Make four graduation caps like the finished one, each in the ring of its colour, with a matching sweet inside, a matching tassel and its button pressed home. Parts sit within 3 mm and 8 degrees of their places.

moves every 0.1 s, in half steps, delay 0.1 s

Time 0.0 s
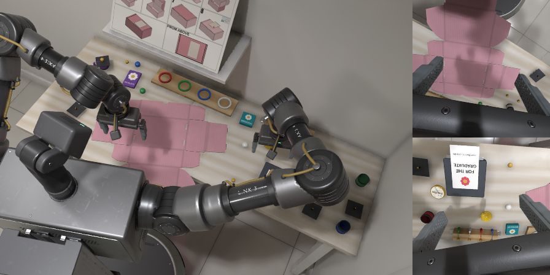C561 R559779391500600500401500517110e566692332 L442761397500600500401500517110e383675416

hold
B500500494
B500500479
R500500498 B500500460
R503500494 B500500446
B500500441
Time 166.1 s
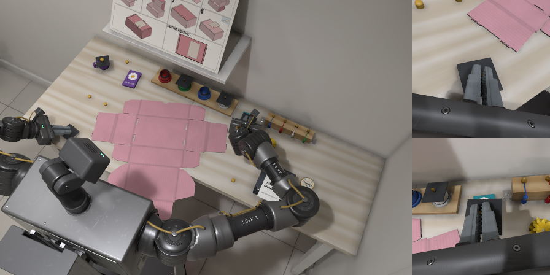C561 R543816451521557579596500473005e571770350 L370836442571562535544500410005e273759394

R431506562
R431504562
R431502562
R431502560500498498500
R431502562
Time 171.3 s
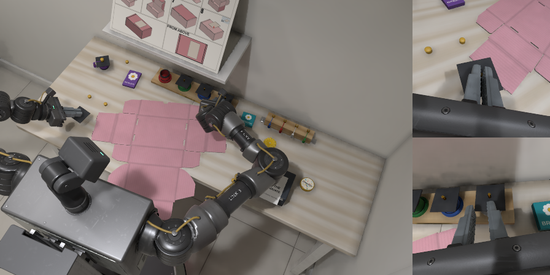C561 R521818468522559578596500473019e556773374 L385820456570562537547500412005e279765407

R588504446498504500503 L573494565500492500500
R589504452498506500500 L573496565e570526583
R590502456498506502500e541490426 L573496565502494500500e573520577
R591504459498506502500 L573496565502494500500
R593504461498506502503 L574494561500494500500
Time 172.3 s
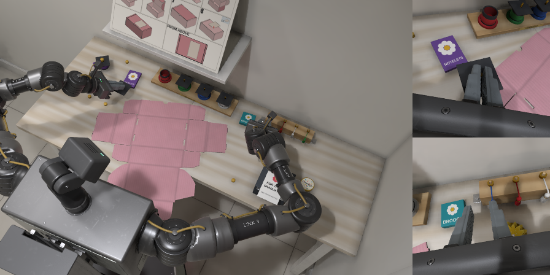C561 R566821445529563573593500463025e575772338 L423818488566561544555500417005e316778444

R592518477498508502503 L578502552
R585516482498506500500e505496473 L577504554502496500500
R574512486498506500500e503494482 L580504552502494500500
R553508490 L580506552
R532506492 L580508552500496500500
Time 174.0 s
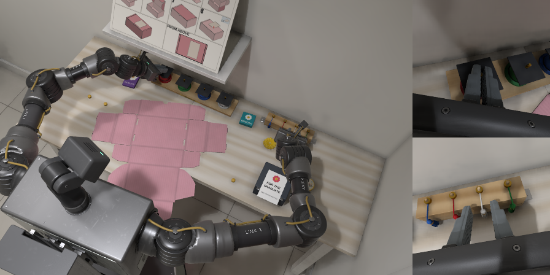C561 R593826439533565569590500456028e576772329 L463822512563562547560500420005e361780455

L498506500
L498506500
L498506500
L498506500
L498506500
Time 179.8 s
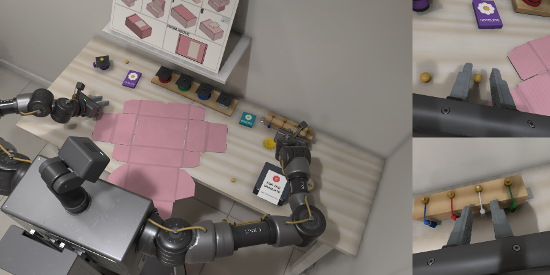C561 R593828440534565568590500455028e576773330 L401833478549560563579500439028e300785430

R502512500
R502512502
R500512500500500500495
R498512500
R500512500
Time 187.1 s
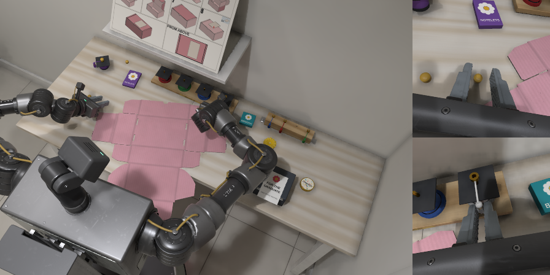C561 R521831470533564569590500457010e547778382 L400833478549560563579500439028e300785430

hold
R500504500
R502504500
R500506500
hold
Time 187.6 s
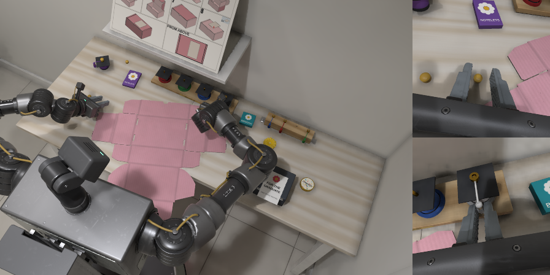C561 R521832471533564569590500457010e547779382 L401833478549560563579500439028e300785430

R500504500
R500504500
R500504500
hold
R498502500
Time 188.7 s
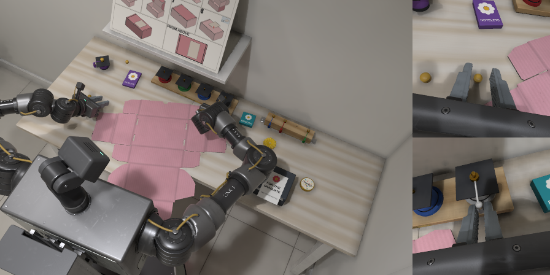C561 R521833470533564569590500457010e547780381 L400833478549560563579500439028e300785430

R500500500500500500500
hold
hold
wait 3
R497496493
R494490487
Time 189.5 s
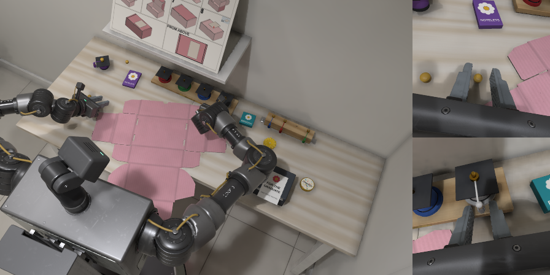C561 R521833470533564569590500457024e547780381 L401833478549560563579500439028e300785430

R497482475
R507474465
R535480456
R564490453
R584498453500498500500
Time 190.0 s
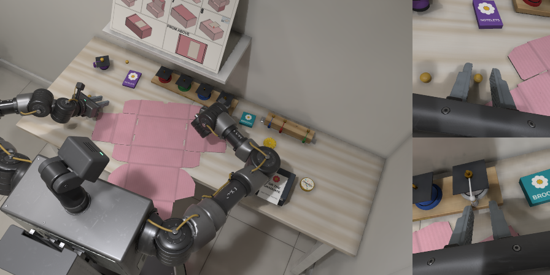C561 R523829464533564569590500457024e551778378 L400833478549560563579500439028e300785430

R588500458
R587502462
R586504468500498500500
R586506468500496500500
R586506466500496500500
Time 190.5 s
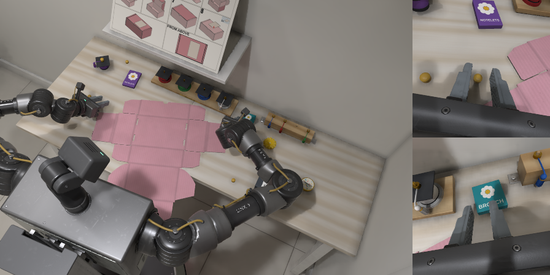C561 R547830452532564570591500459024e568778353 L400833478549560563579500439028e300785430

R586504464
R586502464500498500500
R588506468500498500500
R586512474
R574516484
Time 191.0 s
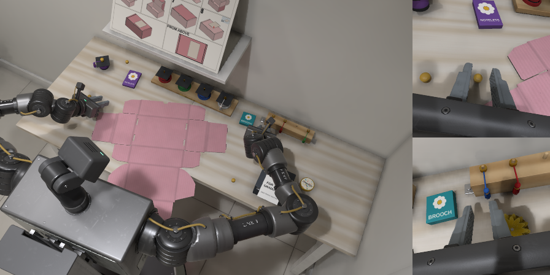C561 R567831444531564570592500460024e574777338 L400833478549560563579500439028e300785430

R558518493
R536516501
R520510502
R510506502
hold
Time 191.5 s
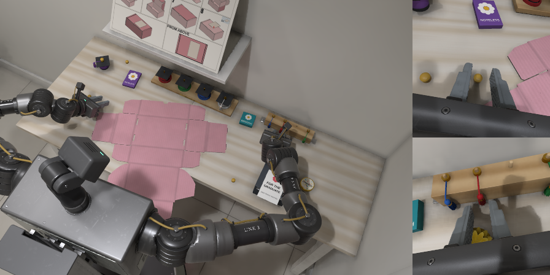C561 R580835442530564570592500461024e575778333 L401833478549560563579500439028e300785430

hold
hold
R502500502
R503502507
R504504511
R504506511
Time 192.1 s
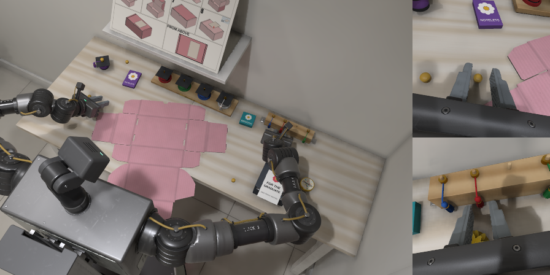C561 R581835444531564570592500460024e574778334 L401833478549560563579500439028e300785430

R502506509500498500500
R501504506
hold
R502500502
R502498500500500500475
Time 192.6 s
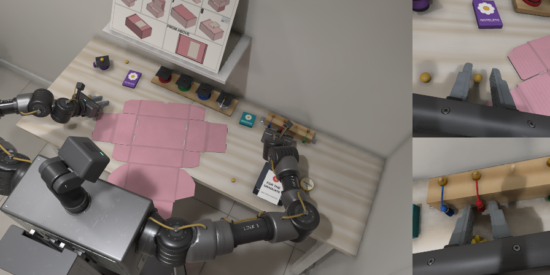C561 R582836445530564571592500461024e574779335 L401833478549560563579500439028e300785430

hold
hold
hold
hold
hold
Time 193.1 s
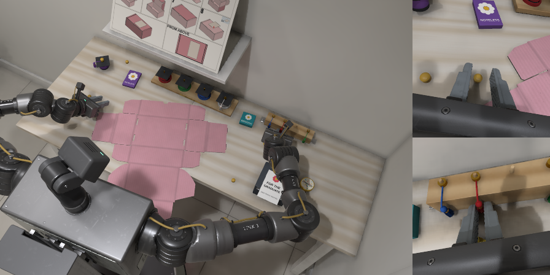C561 R582836445530564571592500461010e574779335 L401833478549560563579500439028e300785430

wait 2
R500496500
R500492500
R500480500
R500472500
R500460500
R496454499
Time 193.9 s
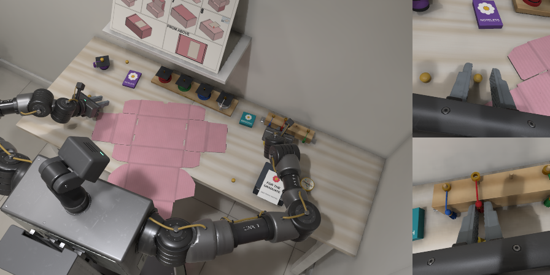C561 R582832445530564571592500461010e574777335 L401833478549560563579500439028e300785430

R478454500
R453458501
R429472511
R416484523
R412496534
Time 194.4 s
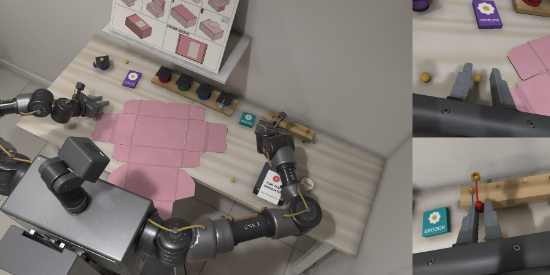C561 R571822446530564571592500461010e574773337 L400833478549560563579500439028e300785430

R411500538
R413500540e472500574
R413500540e467498575
R413500538500498500500e463500574
R416502537e459502574
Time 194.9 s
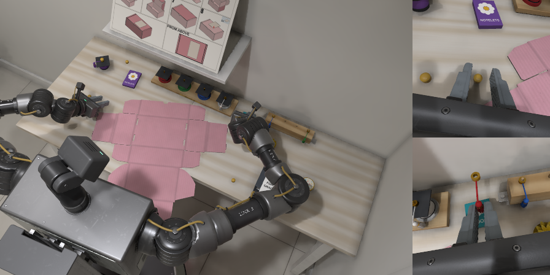C561 R547822457529564571592500462010e566774358 L400833478549560563579500439028e300785430

R418500537
R418498537
R416500535500498500500
R416500537
R415500541
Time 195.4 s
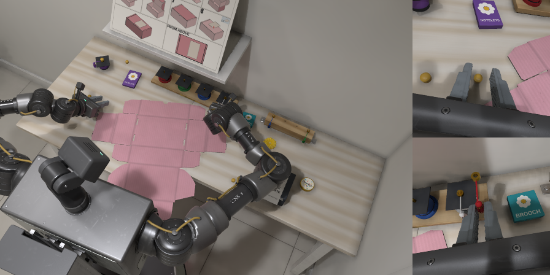C561 R528822466529564571593500463010e556775373 L400833478549560563579500439028e301785430

R412500542
R413500540
R411500540500498500500
R411500538
R411502538
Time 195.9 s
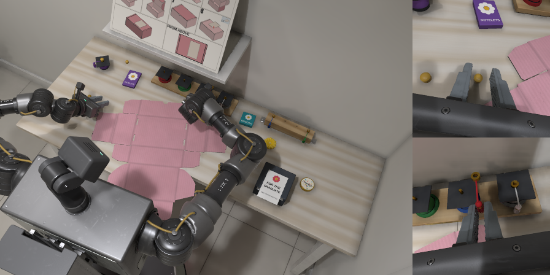C561 R503822478528564571593500464010e535775393 L401833478549560563579500439028e301785430

R415502539
R415500541
R415500541502498500500
R415502539
R415502539
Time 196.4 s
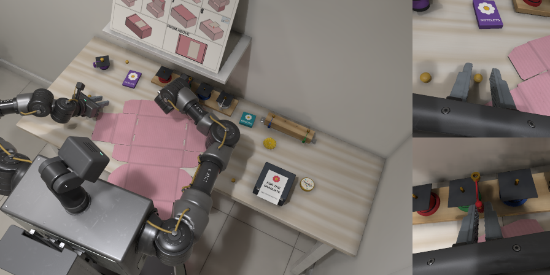C561 R483823487527564572593500464010e518774401 L400833478549560563579500439028e301785430

R415502541
R421506540500498500500
R432508536
R445512530
R458514527
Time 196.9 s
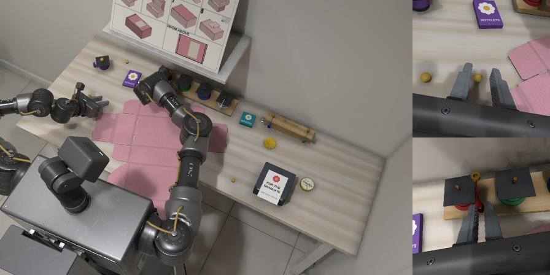C561 R463824497527564572594500465010e496773407 L400833478549560563579500439028e301785430

R469516523
R476516520
R485512513
R493508507
hold
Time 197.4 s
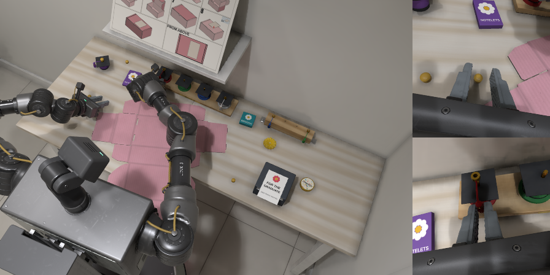C561 R457828502527564572594500465010e484774408 L400833478549560563579500439028e301785430

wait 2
R500500500
R502502500
R502504502
R502506502
R500506500
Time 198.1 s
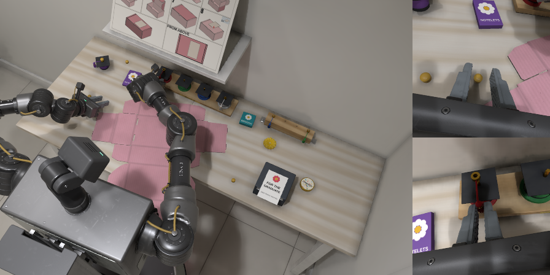C561 R457829502527564572594500465010e484774408 L400833478549560563579500439028e300785430

R500506500
R502504500
hold
R502502498
R500502500
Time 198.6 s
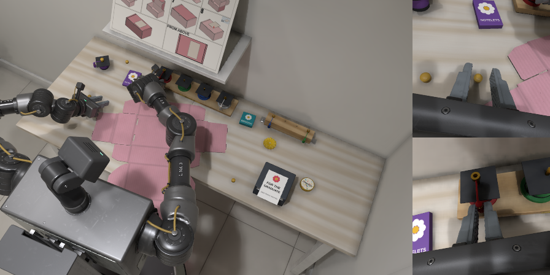C561 R457830503527564572594500465010e484775408 L400833478549560563579500439028e300785430

R500502500
R500502500
R500504500
hold
R498502500
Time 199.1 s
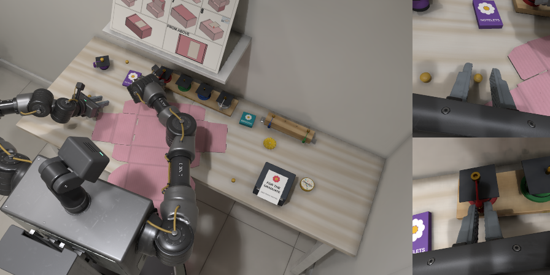C561 R457831503527564572594500465010e484775408 L400833478549560563579500439028e300785430

R500502500
R500504498
R500504498
R500504498
R502504500
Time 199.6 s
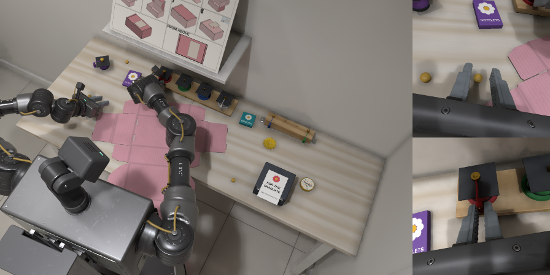C561 R457832502527564572594500465010e484776408 L400833478549560563579500439028e300785430

R500504500
R500504500
R500504500
hold
R500502498
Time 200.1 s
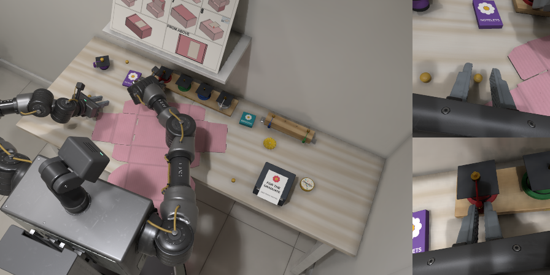C561 R457833503527564572594500465010e484776408 L400833478549560563579500439028e300785430

hold
hold
R500500500
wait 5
R500500500500500500514
hold
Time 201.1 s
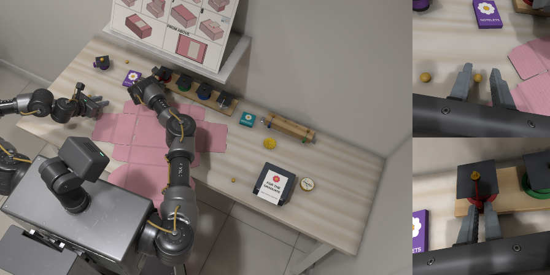C561 R457833502527564572594500465010e484777408 L400833478549560563579500439028e300785430

hold
hold
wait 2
R499496494
R496490487
R499482473
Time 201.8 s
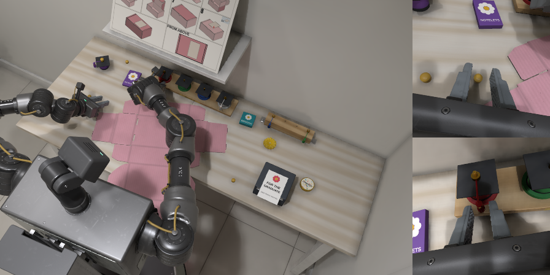C561 R457833502527564572594500465024e484777408 L400833478549560563579500439028e300785430

R507476463
R535478456
R562484453
R582494455
R588498456500502500500
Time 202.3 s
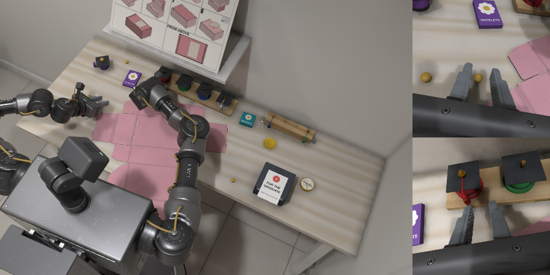C561 R462828493527564572594500465024e497777407 L400833478549560563579500439028e300785430

R588500458498504500500
R588502458
R585504461
R589504462500502500500
R587502462500504500500
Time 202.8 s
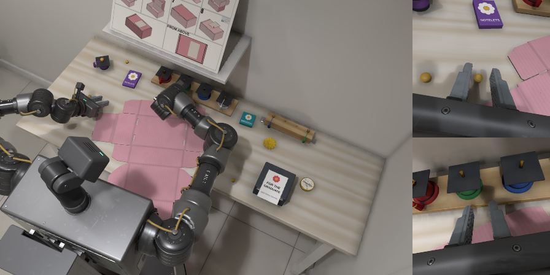C561 R484828482528564572593500464024e519779400 L400833478549560563579500439028e300785430

R585502461
R585502459
R586502457500502500500e574494453
R586502455500504502500e572482453
R586502457
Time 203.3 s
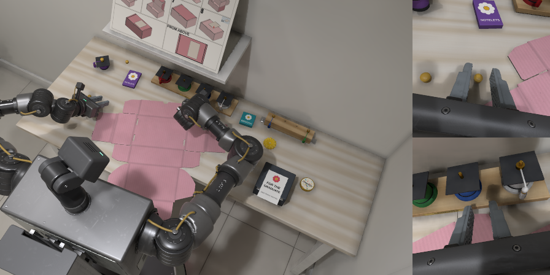C561 R506828472529564571592500462024e538780389 L400833478549560563579500439028e300785430

R585498459498502500500
R587502460498502500500
R585500459500504500500
R583500461
R581500461500502500500
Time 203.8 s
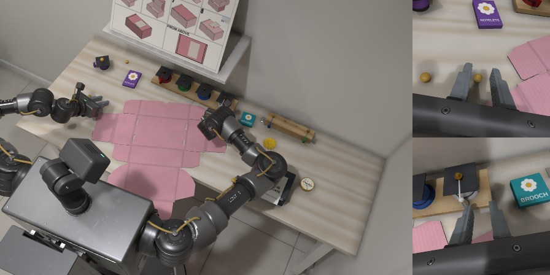C561 R530829460531564570591500459024e558778370 L401833478549560563579500439028e301786431

R583500459500502500500
R584498457500502500500
R586498457500502500500
R585500459500502500500
R585500459
